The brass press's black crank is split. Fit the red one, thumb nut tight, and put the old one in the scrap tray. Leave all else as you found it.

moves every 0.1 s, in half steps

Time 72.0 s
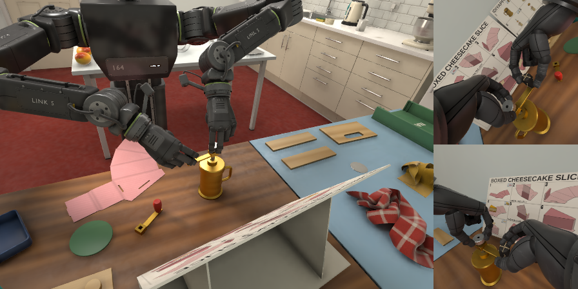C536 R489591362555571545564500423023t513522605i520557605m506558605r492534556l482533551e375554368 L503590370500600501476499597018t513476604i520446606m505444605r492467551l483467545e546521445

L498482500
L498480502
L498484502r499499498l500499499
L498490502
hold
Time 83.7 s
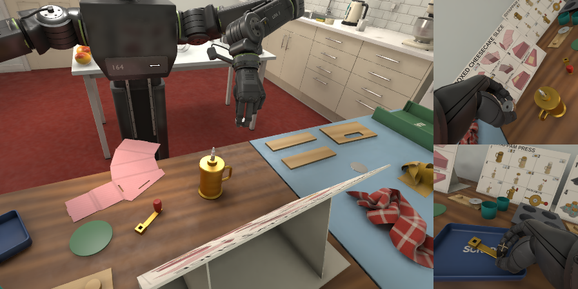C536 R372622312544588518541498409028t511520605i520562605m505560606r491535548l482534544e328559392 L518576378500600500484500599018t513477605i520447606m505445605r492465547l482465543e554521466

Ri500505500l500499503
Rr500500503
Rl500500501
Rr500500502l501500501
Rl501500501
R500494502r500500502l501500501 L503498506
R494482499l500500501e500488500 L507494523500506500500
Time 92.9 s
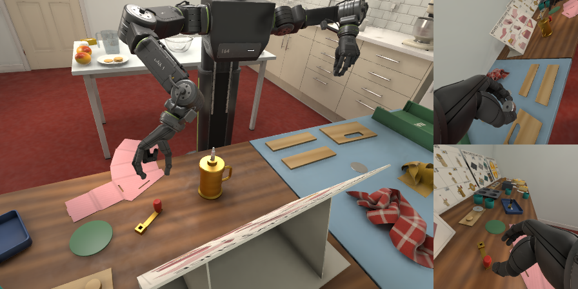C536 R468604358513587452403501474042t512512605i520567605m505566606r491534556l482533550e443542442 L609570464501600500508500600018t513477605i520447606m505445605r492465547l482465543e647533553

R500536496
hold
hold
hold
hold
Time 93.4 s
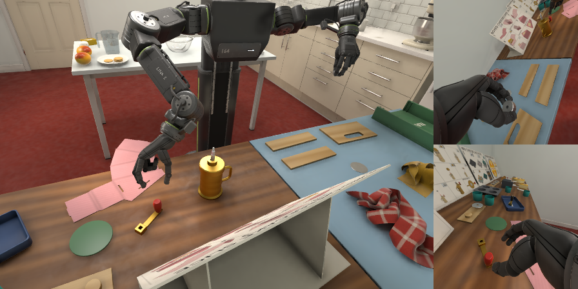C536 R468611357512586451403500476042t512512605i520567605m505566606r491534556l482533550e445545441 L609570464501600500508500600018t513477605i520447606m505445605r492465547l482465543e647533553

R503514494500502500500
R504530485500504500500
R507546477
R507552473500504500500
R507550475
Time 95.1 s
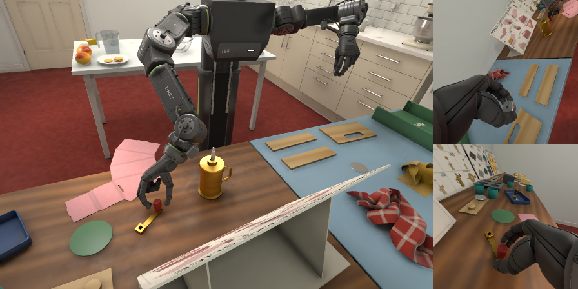C536 R470623350511587452402500478030t512518605i520561605m505559605r491534556l482533550e456555438 L609570464501600500508500600018t513477605i520447606m505445605r492465547l482465543e647533553

Rt500504500i500495500m500495500
Rt500505500i500495500m500495500
Rt500505500i500495500m500495500
Rt500505500i500495500m500495500
Rt500502500i500495500m500497500
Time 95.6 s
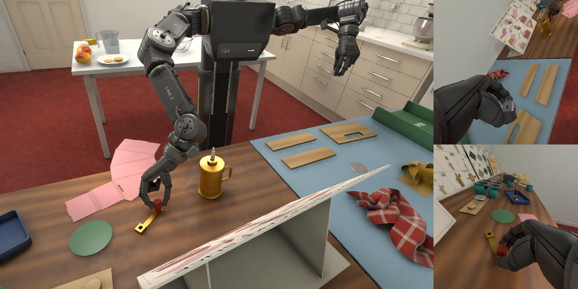C536 R470623350511587452402500478017t512523605i520553606m505553606r491534556l482533550e456555438 L609570464501600500508500600018t513477605i520447606m505445605r492465547l482465543e647533553

Rt500504499i499498499m500498499
Rt501511497i499496499m500496498r500500498l500500499
Rt502517495i499494498m500494497l500500498
Rt502518494i499493497m499493496r500500497
Ri498491497m499491496l501500498
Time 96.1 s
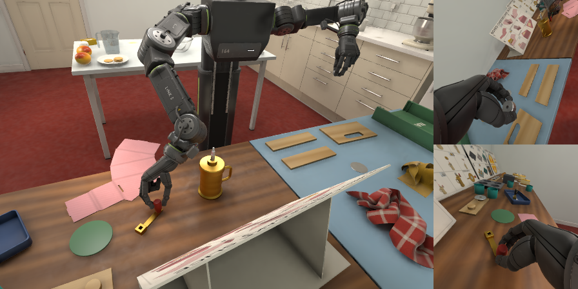C536 R470623350511587452402500478015t513525604i520553605m505552605r491534554l482533549e456555438 L609570464501600500508500600018t513477605i520447606m505445605r492465547l482465543e647533553

Rr500500498l501500498
Rr500500498
R498486502r500500498l500500498
R498466502e496476498 Lt501484495m500506497r500499500
R500434502m500492497r500500498l500500498
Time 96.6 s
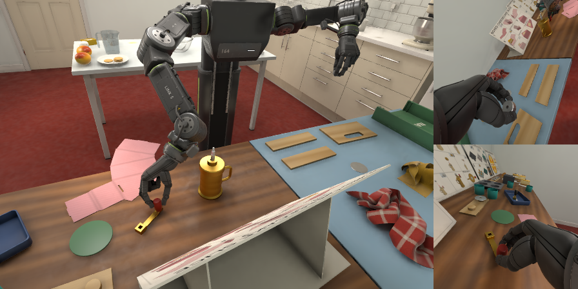C536 R470621350511587451402500478014t513525604i520553605m505551605r492534551l482533546e456553438 L609570464501600500508500600018t513477605i520447606m506445605r492465547l482465543e647533553

R500402504
R508384515500494500500
R522380534500486500500t501516495i499490497r500501498l500501499e450428516
R539392556500474500500e440426523
R555412576500464500500
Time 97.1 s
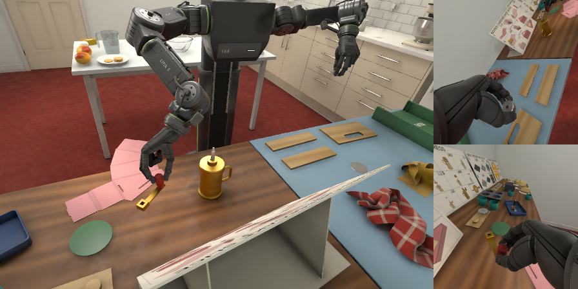C536 R473601354514587452404500472014t512525604i520553605m505551605r492535548l482534544e447540441 L609570464500600500508500600018t512477605i520447606m506445605r492464547l482465543e647533553

R565430589500456500500
R572444596502452500500r500501499l500501499
R574450600502452500500
R575452602502450500500
R577452602502450500500e463474527
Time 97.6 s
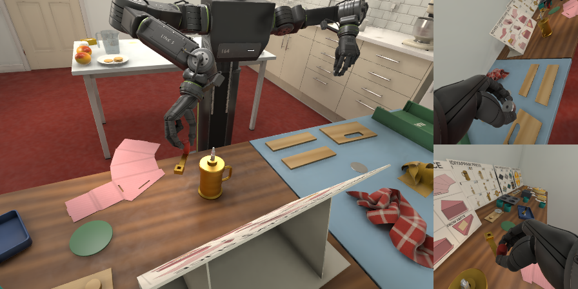C536 R487589372527587458417500445014t512525604i520552605m505551605r492536547l482535543e435533447 L609570464500600500508500600018t512477605i520447606m506445605r492464547l482465543e647533553

R577452602500450500500e471476524
R577454602500450500500e476476521
R577454602502450500500e480478519
R577454602502450500500e486480516
R577454602502450500500e490480513
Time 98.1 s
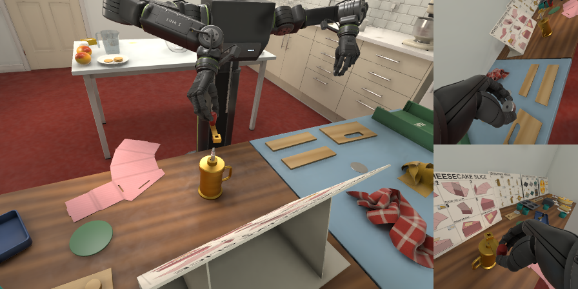C536 R502580392539587470439500420014t512525604i520552605m505551605r492536547l482535543e430528451 L609570464500600500508500600018t512477605i520447606m506445605r492464547l482465543e647533553

R576454600502450500500e495478511
R578452599502450500500e501478506
R572456594500452500500e505476505
R562462581500458500500
R546472561500470498500
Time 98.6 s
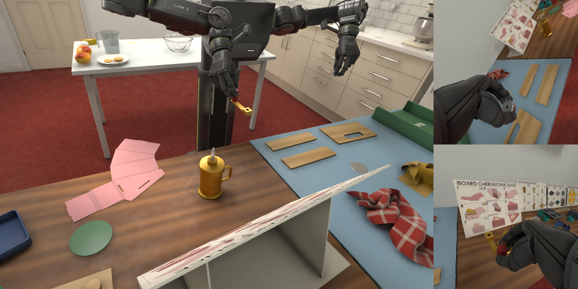C536 R517571411546587483467499405014t512525604i520552605m505551605r492536547l482535543e430524453 L610570464500600500508500600018t512477605i520447606m506445605r492464547l482465543e647533553

R527482537502482498500
hold
hold
R500498504500498500500
hold
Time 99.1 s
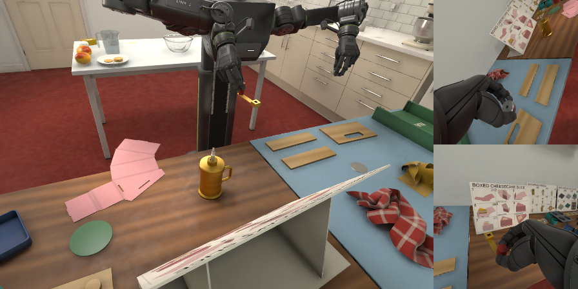C536 R520569416548587488475500403014t512525604i520553605m505551605r492536547l482535543e430522453 L609570464501600500508500600018t512477605i520447606m506445605r492464547l482465543e647533553

hold
B501498500
B503492500
B505483501
B508474501
B511466501
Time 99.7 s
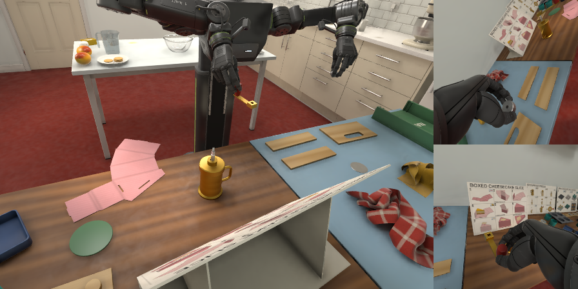C536 R516569412548587488475500403014t512525604i520553605m505551605r492536547l482535543e425523449 L605570460500600500508500600018t512477605i520447606m506445605r492464547l482465543e642533549

B514458502
Lt503484495m500506498 B516452503
B518446502
B519441502
B521437503
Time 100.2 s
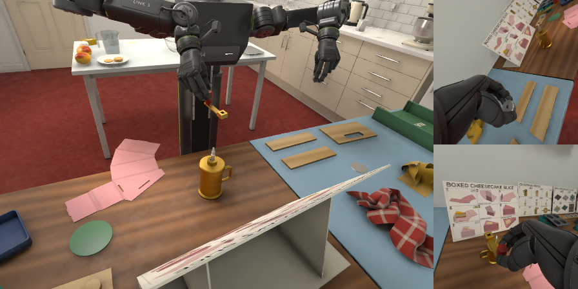C536 R494569395548587488476500403014t512525604i520553605m505551605r492536547l482535543e403522431 L583570444500600500507500600018t513477605i520447606m506445605r492464547l482465543e619533533

B522434503
B522433503
B522433503
R498498502 B522434502
B521436502
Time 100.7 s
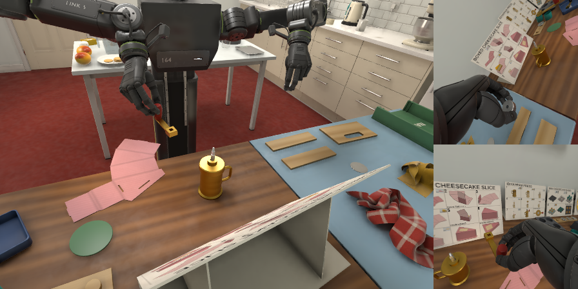C536 R466569372548587489477500403014t512525604i520553605m505551605r492536547l482535543e375522408 L554570422501600500506500600018t513477605i520447606m506445605r492464547l482465543e590533512

B519440503
B518445503
Ri498489496 Lt501485495m500505498 B516451502
B514457501
B512464501
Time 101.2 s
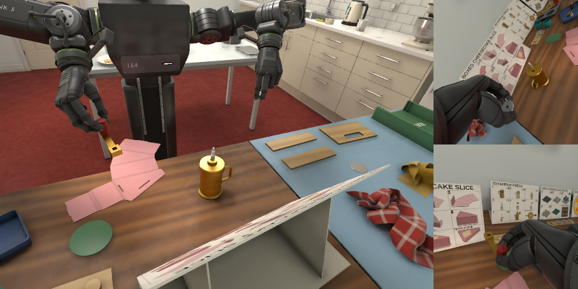C536 R443569354549587489478500402014t512525604i520552605m505551605r492536547l482535543e352522389 L530570404501600500505500600018t513477604i520447606m506445605r492464547l482465543e566533495

B509473501
B506482501
B503491501
hold
hold
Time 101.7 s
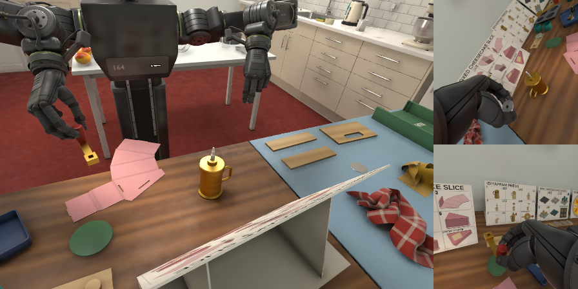C536 R436569348548587489478500402014t512525604i520552605m505551605r492536547l482535543e345522383 L524570399501600500505500600018t513477604i520447606m506445605r492464547l482465543e559533490

hold
hold
hold
hold
hold
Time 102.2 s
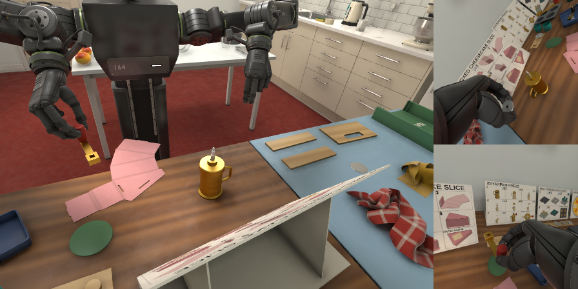C536 R437569348548587489478500402014t512525604i520552605m505551605r492536547l482535543e345522383 L524570399501600500505500600018t513477604i520447606m506445605r492464547l482465543e559533490

R502498504500498500500 L498500500
R515500504500488500500 L492504481500494500500
R529502509500474500500 L485512456500486500500
R546502511500462500500 L475520424500478500500
R556504511498454500500 L468526403498472500500
